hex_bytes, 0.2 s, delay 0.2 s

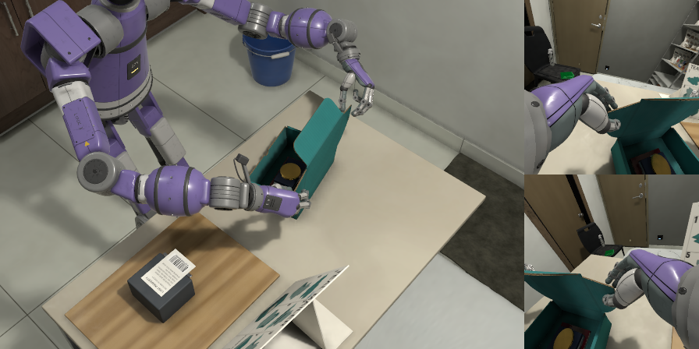R 50 1259 951, 34 67 66, 89 1 -47, 22, tips 15 28 125, 24 64 126, 6 65 126, -10 40 66. L 208 1259 1238, -37 67 -65, -87 -1 49, 21, tips 15 -29 125, 24 -65 125, 6 -65 125, -10 -40 66. Base. Camera 2246, -2 78 63, 100 3 0

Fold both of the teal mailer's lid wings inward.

800800800800800800F2680182A8028017CD8018007D4800800800800803801805800800800F338017D480080082B80180082C800800800800800800800
